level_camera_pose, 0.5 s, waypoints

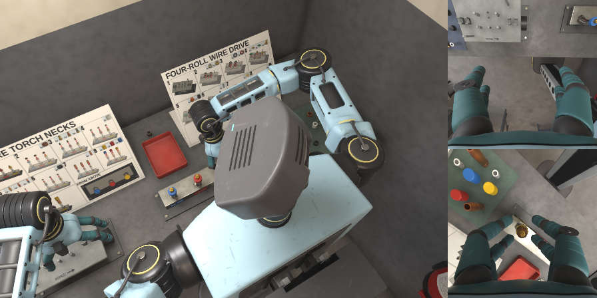R -12 917 488, 24 97 -9, -35 0 -94, 29, tips 19 -22 131, 19 22 131, -19 23 131, -19 -23 131. L -345 746 187, 0 100 0, 87 0 49, 112, tips 19 66 131, 19 -66 131, -19 -66 131, -19 66 131. Base. Camera 1079, -2 86 50, 100 2 0
R497729372524597491465500406029t500500500i500500500m500500500r500500500 L414686297500600500587500549112t500500500i500500500m500500500r500500500 B500500500

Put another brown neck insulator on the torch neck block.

R531733402504600495507495400029r500499500
